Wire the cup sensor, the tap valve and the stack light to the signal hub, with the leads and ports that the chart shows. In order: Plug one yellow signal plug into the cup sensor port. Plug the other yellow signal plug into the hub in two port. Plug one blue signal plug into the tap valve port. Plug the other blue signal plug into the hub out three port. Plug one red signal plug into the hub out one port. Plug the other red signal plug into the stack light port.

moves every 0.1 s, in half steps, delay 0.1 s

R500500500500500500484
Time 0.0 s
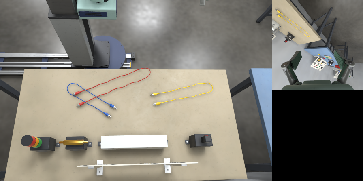C570 R599701445525578442554538575096e562665480

R499502496502504499500
R497504490505512496470
R492510481509526492500
R487516469514542486469
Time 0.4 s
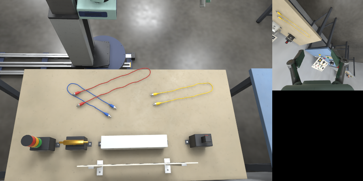C570 R599701444523579443560535572065e563665479

R482522455516560479500
R479528442518574472482
R477534433517584467500
R477536430514588461491
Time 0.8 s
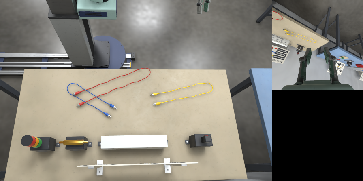C570 R595706435512582444588517544036e565667471

R476534429508590459500
R475534427502590459500
R475534424498592460500
R476534423495592460500
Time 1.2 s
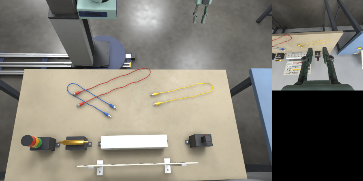C570 R591712422501582443599492491031e567672460

R477534420490592461500
R477534420488590461500
R475532419488590461500
R473532418488590461500
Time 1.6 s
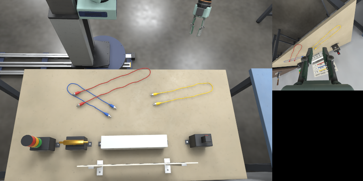C570 R587718407488580441575469442031e571678449

R471530417486590459500
R471532417483590462500
R470530415480590462500
R470532415479588463500
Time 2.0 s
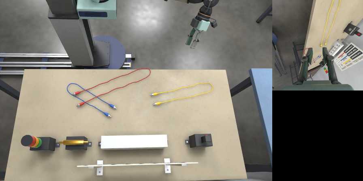C570 R582724393475579444525449417031e574683435

R467530415476588463500
R464530415475588464500
R464530415470586465500
R463530416469586466500
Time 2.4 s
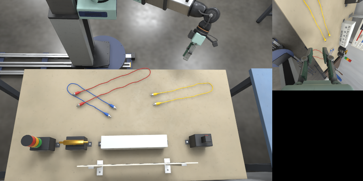C570 R576729377463578449469438428031e575688419

R461530417467586468500
R459530417467586468500
R459528417467582468500
R460528421468580469500
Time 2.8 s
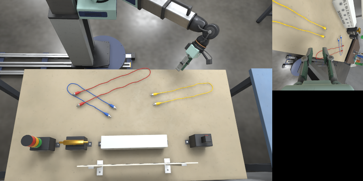C570 R569735363453576455429438468031e575693403

R459528424470578468500
R459528427469576466500
R458528428464574467500
R459528430461574470500
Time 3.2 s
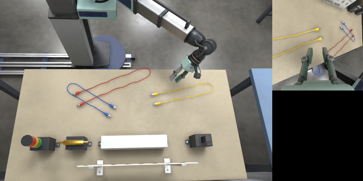C570 R561740350449578464414452517031e572697387

R460528431457576474500
R461528433453578479500
R463530435450578487500
R465530438451580495500
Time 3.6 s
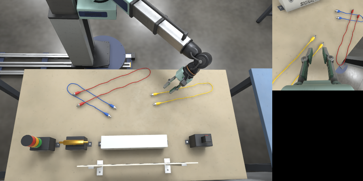C570 R554745338443576468429475566031e569702374

R469530442453576500500
R474524448459568504500
R479520460467554507500
R485514470477538507500
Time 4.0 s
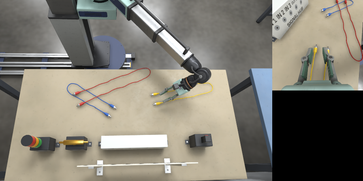C570 R549749328430567476463495593031e573711360

R491508484487524506500
hold
hold
R500500500
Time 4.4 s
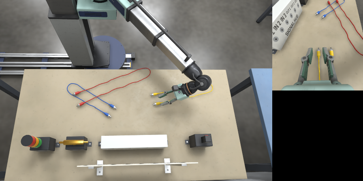C570 R548750326426564480474500596031e574713356

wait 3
R497510500
R496522501499500498500
R493540501
R492550499
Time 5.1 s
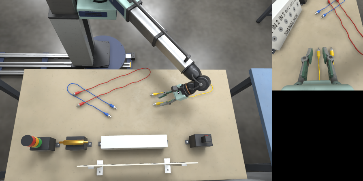C570 R548754326426564480474500596031e573716357

R492554499
R493552501
R496538501
R498524501
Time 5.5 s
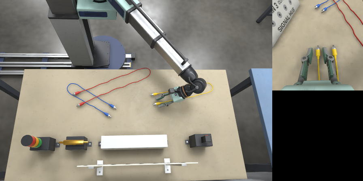C570 R546763326426564479474500596031e572724357

R500512500
hold
hold
R500500500502500499469
hold
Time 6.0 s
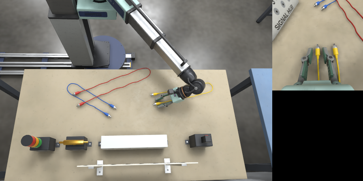C570 R546764326426564480474500596031e572725357

hold
hold
hold
hold
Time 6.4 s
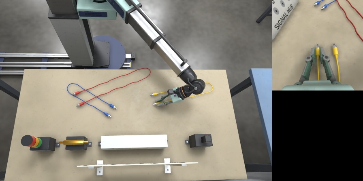C570 R546764326427565480474500596013e572725356

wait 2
R502494499500498500500
R507486496500494500500
R521478490498484501500
R537476482498472501500
R558478472498456501500
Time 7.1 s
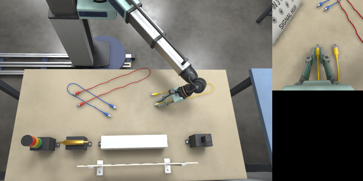C570 R549761325428564474466500594013e574722358

R574484463500442500500
R584486457500434500500
R589490453500430500500
R592490454500428500500
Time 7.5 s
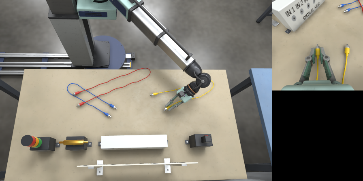C570 R563759318442565450434500575013e579720364

R590490452499428498500
R592490454499428498500
R592490454499428498500
R590490452500428500500
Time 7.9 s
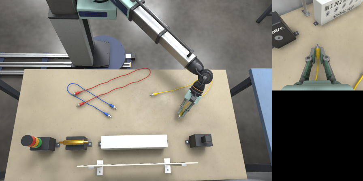C570 R579757309469565430409500541013e579719367

R586490453500430500500
R575492452499438498500
R562494455499450498500
R541496462499466498500
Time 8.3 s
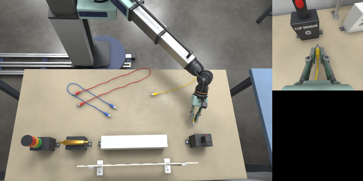C570 R593756301497564424400500504013e578717363

R524498472500480500500
hold
R502500493
hold
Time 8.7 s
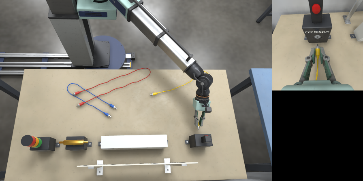C570 R596755298503564424400500495013e577717359

hold
R500500500
hold
hold
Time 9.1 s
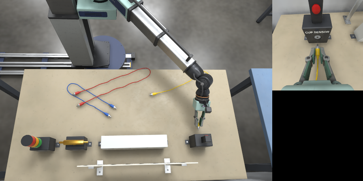C570 R596755297503564424400500495013e577717359

hold
R500498494
R501496486502498499500
R501492476
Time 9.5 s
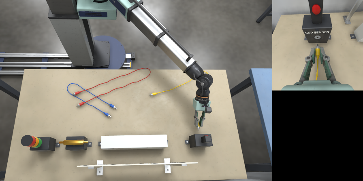C570 R596755297504565424400500495013e577717358

R500492469503498500500
R500494469
R499496472
R501498476
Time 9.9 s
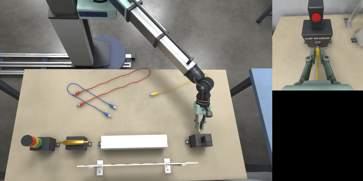C570 R596754291504566425400500494013e577715353

R502498477
R502498477
R503498479499500498500
hold
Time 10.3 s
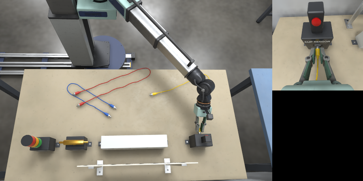C570 R596754290504567426400500495013e577715350

hold
R501500489
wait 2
R500500497
R501500504
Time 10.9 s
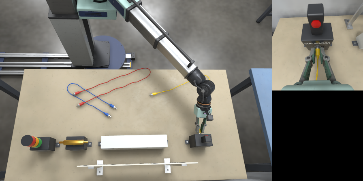C570 R596754289504567425400500495013e577715350

R500500506
hold
hold
hold
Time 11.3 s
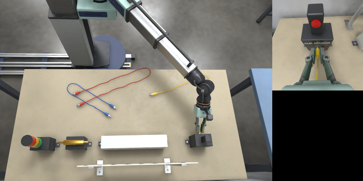C570 R596754289504565425400500494013e577715351

hold
hold
hold
R500500503500500500518
R501500502
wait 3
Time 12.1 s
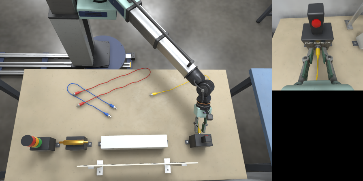C570 R596754289505565424400500494031e577715351

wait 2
R498492504
R496482511
R488472523500508500500
R476468534500518500500
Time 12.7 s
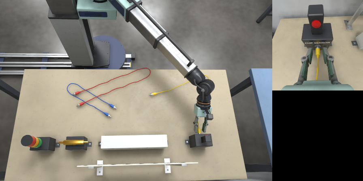C570 R596752290504565425400500495031e577713352

R454474539500536500500
R433486544501550502500
R416496550501562502500
R407502558500568500500
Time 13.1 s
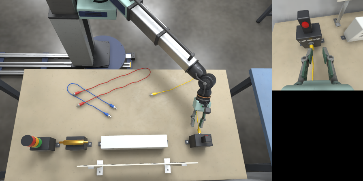C570 R587748297488566426401500517031e578710358

R405502570500572500500
R403502580500572500500
R405500589501572502500
R403502593500572503500
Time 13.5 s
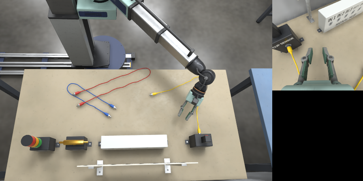C570 R571748310459566437417501556031e577710364

R407506600501570502500
R409510603501566502500
R416514605501562502500
R422516600501556502500
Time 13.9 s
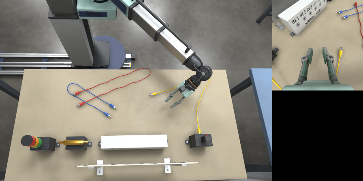C570 R555749327437566459446500584031e572711369

R440514580501544502500
R457510558501532502500
R478506532
R490502513500508500500
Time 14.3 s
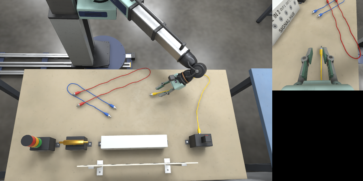C570 R544751340428565476468500595031e568713372

hold
R498500501
hold
hold
hold
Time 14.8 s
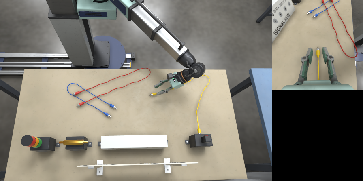C570 R544751341428565477470500595031e568713372

R499508498
R496518498
R490536498502502499500
R487548498
R487552498
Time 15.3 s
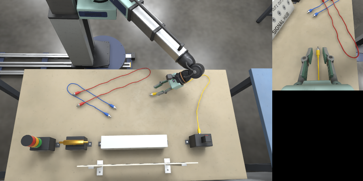C570 R543755341428566478471500596031e566717372

R492548496
R496536498
R497524500
R500512500
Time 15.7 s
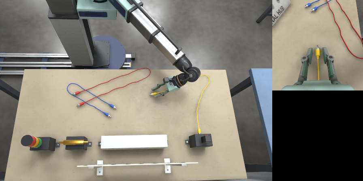C570 R541763341428566478471500596031e566723371

R500504500
hold
R500500500500500500469
hold
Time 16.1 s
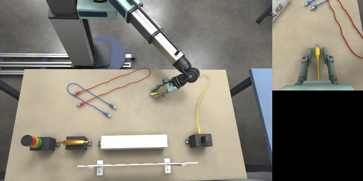C570 R541764341428566478471500596031e565724371

hold
hold
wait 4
R500494497500498500500
R498488491500494500500
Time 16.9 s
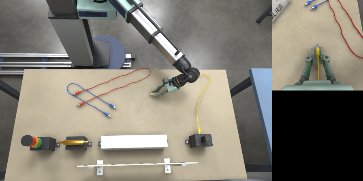C570 R541764341428566478471500596013e565724371

R496480474500484500500
R492478454500474500500
R488478427500458500500
R485482405500446500500
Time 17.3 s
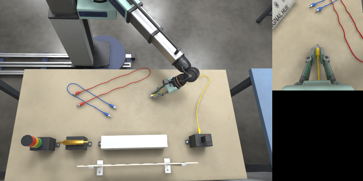C570 R540761335431566471461499592013e562721370

R483486396498436501500
R481488398497430500500
R481490406497428500500
R479490413499426498500
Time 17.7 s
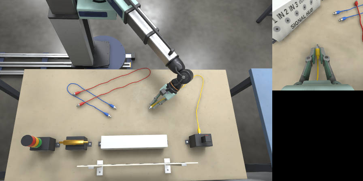C570 R537759318446566447430499571013e550719367

R479490423499426498500
R479490432499426498500
R478490443499428498500
R479490450497432500500
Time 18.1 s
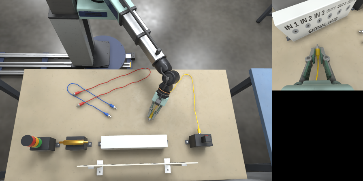C570 R534757304474566430406500534013e532717365

R481490456497442500500
R485492463497452500500
R490494469500468500500
R495496478500482500500
